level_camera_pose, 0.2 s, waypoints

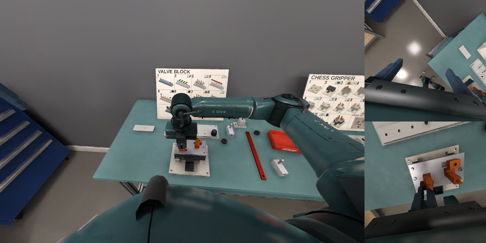R -2 434 291, 0 100 -1, 100 0 -6, 8. L -460 186 217, -13 97 22, 87 0 50, 110. Base. Head -10 45. Camera 1396, 0 71 71, 100 0 0
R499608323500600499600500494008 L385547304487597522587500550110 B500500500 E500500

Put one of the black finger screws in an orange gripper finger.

R499608323500600500596500473000
